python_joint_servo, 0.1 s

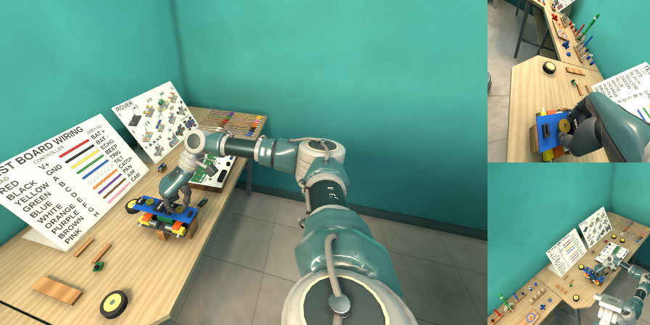R joints 68 69 -73 84 115 -66 -63, 533 -312 874, 0 0 -100, 34 94 0, 8, tips 17 31 124, 15 63 126, 7 45 63, -10 43 56, -22 42 51. Torso joints 646. Base. Head -53 37. Camera 106 -75 1382, 48 -64 -60, -80 -60 0
arm.servo_j([1.182, 1.196, -1.267, 1.471, 2.005, -1.152, -1.107])
arm.gripper.move(0.008)
arm.move_thumb(0.017, 0.031, 0.124)
arm.move_index(0.015, 0.063, 0.126)
arm.move_middle(0.007, 0.045, 0.063)
arm.move_ring(-0.010, 0.043, 0.056)
arm.move_little(-0.022, 0.042, 0.051)
torso.move(0.646)
base.move(0.000, 0.000, 0.000)
head.move(-0.931, 0.638)

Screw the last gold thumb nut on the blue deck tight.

arm.servo_j([1.181, 1.197, -1.267, 1.475, 2.005, -1.152, -1.103])
arm.gripper.move(0.000)
arm.move_thumb(0.026, 0.054, 0.115)
arm.move_index(0.019, 0.040, 0.117)
arm.move_ring(-0.011, 0.043, 0.056)
arm.move_little(-0.021, 0.041, 0.051)
head.move(-0.928, 0.639)
